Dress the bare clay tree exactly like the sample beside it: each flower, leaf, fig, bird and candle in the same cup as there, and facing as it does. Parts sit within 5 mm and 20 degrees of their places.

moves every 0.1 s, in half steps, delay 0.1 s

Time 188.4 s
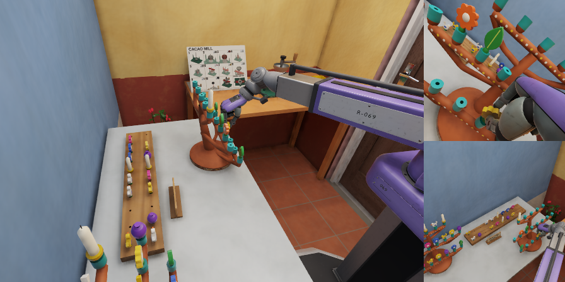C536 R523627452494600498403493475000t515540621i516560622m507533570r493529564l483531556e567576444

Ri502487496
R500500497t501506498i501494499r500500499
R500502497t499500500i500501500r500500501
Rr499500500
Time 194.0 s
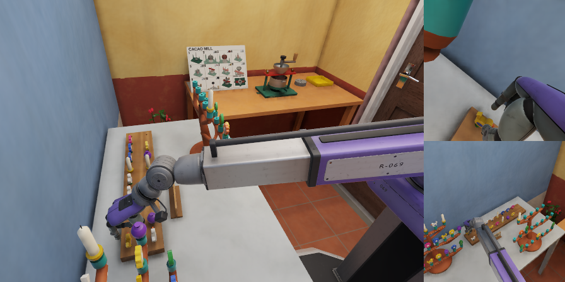C536 R448645337497600499404497474013t515525622i515570623m506536587r491532578l482532570e500590348

R502512503t500503500i500495499
R499524506t500504500i500494499
R500534507t500504500
R501532504t500504500i500500501
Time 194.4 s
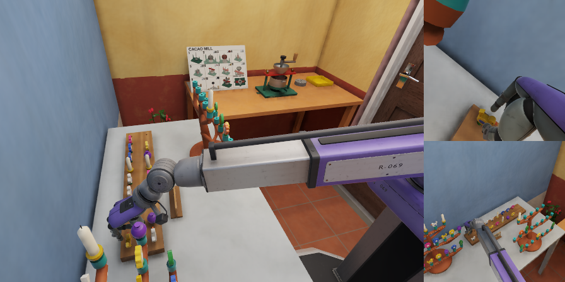C536 R448648338497600499404497474007t515528622i515565622m507536587r491532578l482532570e500593349

R502526503t500504500
R504518502t500504500i500500501
R504508502t500504500i501497499
Rt500504500i501495499
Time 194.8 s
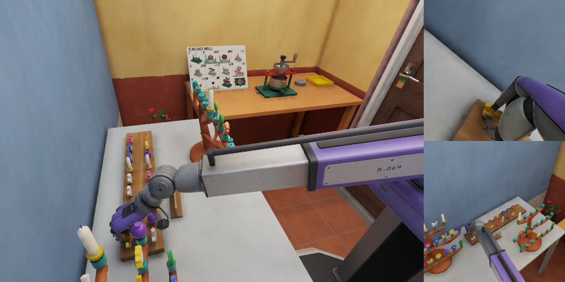C536 R448654338497600499404497473003t515533622i515565623m507536587r491532578l482532570e500598349

Ri500498500
Rt500503500i499506501
Rt500499500
Rt500506498i500496499m500499498r500499498
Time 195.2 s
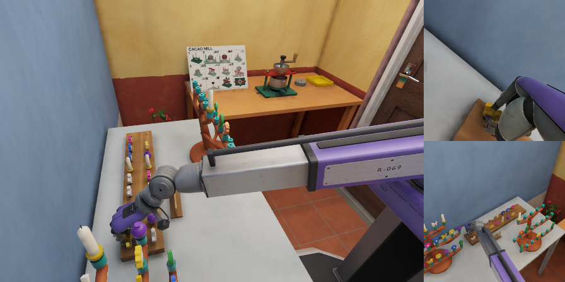C536 R448654338497600499404497474000t515536622i515566623m507536587r491532578l482532570e500598349

Rt501512496i502487498m500498496r501499496l501500497
Rt500499501i500499500m499500500r500499500l500501501
Rt500500499i500501500m500501501
Rt501506497i501494499m500500499r500499498l501500500
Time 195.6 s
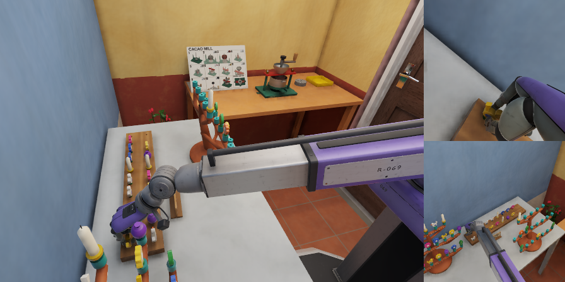C536 R448654338497600499404497474000t515538622i516565623m506536585r491531578l482532569e500598349

Rt502513495i502487497m501498496r500499496l501499496
hold
Rt501512496i502487497m500498496r500499496l501499496
R500494500m500498496r500499496l501500496
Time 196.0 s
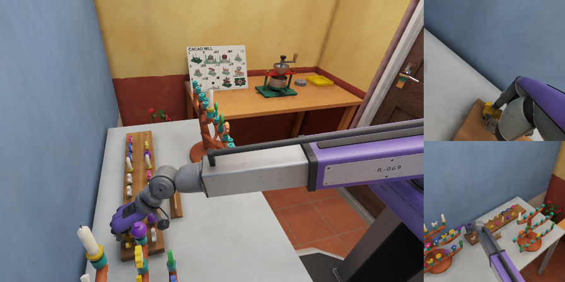C536 R448654338497600499404497474000t516539621i516563622m507535583r491530575l483531566e500598349

R500486500m500499496r500499496l501500496
R500476500m500499496r500499496l501500496
R503466500m500499496r500499496l501500496
R510458507m500499496r500499496
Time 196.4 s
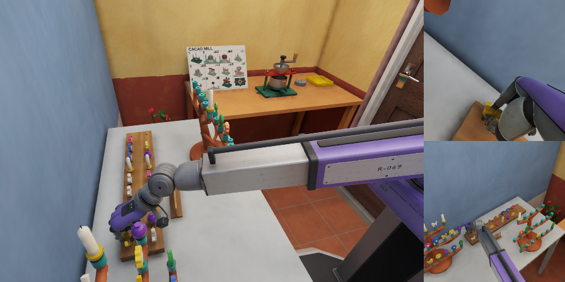C536 R448651338497600499404497474000t516539621i516563622m507533578r491529570l483531560e500596349

R521450519m500499496r500500496l500500498
R536442533m500499496r500500496
R553436543m500499496l500500499
R565432549
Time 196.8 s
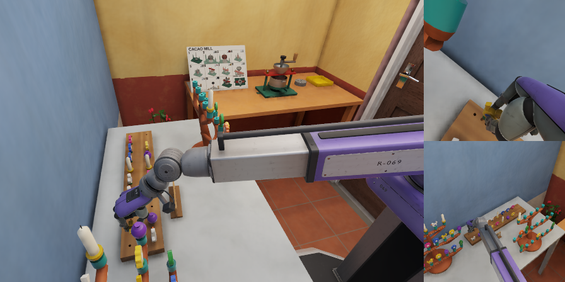C536 R453640343497600499404497474000t515539621i516563622m507532573r492528566l483531557e504588352

R570432556m500500497r500500497
R572430562500500500500
R571430565
R571426565
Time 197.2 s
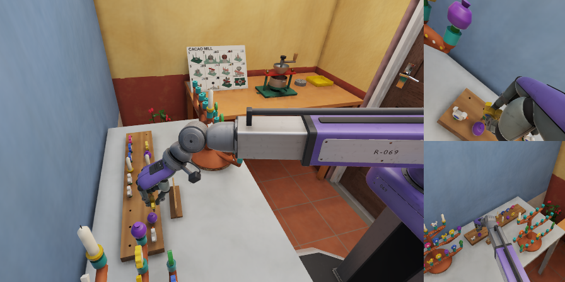C536 R467626354496600499404496474000t515539621i516563622m507532570r492528565l483531556e518576361

R572426566500500500500
R573428564
R574430558
R572430556
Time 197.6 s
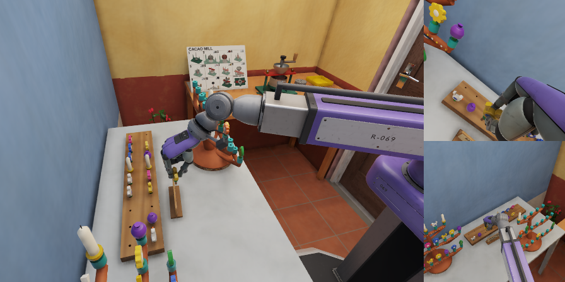C536 R484610368495600499404495474000t515539621i516563622m507532570r492528565l483531556e537561374

R571426558500500500500
R570426560
R569428561
R565432564502500499500
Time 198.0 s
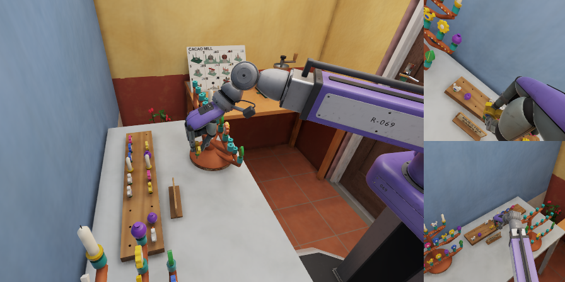C536 R499595380495600499404494474000t515539621i516563622m507532570r492528565l483531556e551549383

R566430568
R563432571503502500500
R556442571
R548464574503500500500
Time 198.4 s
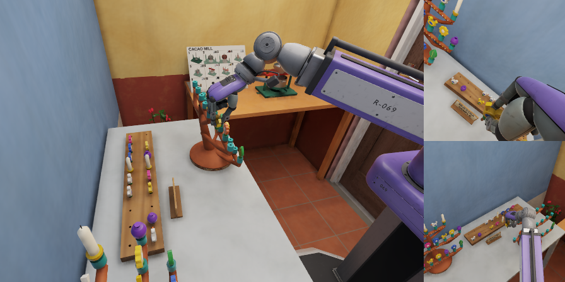C536 R512581394494600500403494475000t515539621i516563622m507532570r492528565l483531556e562539393

R540490580504500499500
R535516583506500501500
R533538584507500503500
R535556583507502503500
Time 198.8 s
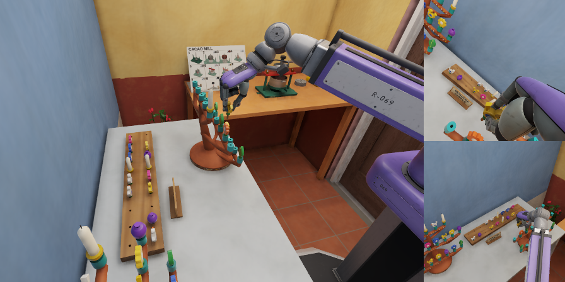C536 R519582408492600503404493474000t515539621i516563622m507532570r492528565l483531556e567539402

R537570579508502501500
R535582573508502501500t503511495r500501498
R531592567508500501500
R520590559503500500500
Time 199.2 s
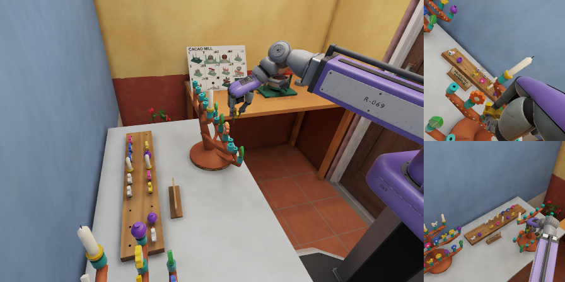C536 R526598425491599508403493475000t516539621i516563622m507532570r492528564l483531556e574550413

R511584553496500498500
R503574545489500495500
R496566535487500495500
R493554525488500497500
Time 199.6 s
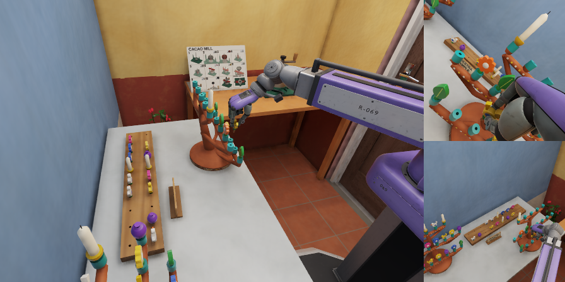C536 R528617436492600502403493475000t517539621i516563622m507532570r492529564l483531556e574567427

R493540515
R496524505497500500500
R498510501
hold
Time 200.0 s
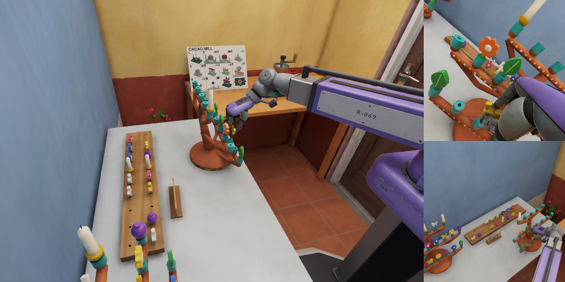C536 R527623438493600498403493475000t517539621i516563622m507532570r492529564l483531556e573572430

hold
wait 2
Rt500511496
R500500497
hold
